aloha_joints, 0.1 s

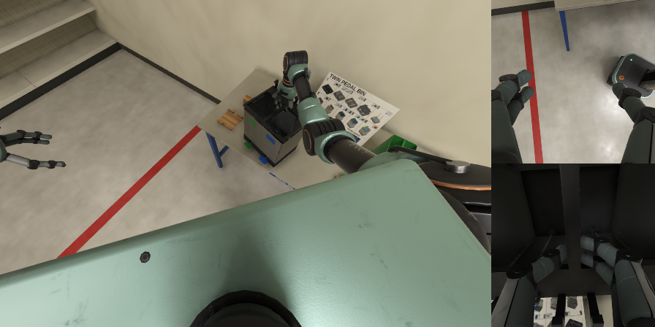R joints 43 12 55 9 -97 -31, 625 -349 300, 1 -1 -100, 91 41 1, 10, tips 0 -13 145, 12 14 146, -12 14 146. L joints 23 61 76 87 -93 19, 522 507 465, 28 -45 -85, -88 -46 -4, 102, tips 0 60 146, 12 -59 147, -12 -59 147. Torso joints 942. Base. Camera 113 -15 920, 40 -12 -91, -27 -96 0
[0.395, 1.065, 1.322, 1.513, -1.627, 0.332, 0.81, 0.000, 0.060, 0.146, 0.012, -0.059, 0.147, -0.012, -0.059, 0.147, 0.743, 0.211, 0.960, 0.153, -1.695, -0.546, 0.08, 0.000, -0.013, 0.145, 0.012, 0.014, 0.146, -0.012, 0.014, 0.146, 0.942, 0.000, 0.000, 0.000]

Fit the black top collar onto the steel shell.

[0.394, 1.066, 1.322, 1.515, -1.626, 0.331, 0.81, 0.000, 0.060, 0.146, 0.012, -0.060, 0.147, -0.012, -0.060, 0.147, 0.741, 0.208, 0.957, 0.142, -1.686, -0.545, 0.00, 0.000, 0.009, 0.135, 0.012, -0.004, 0.138, -0.012, -0.004, 0.138, 0.942, 0.000, 0.000, 0.000]
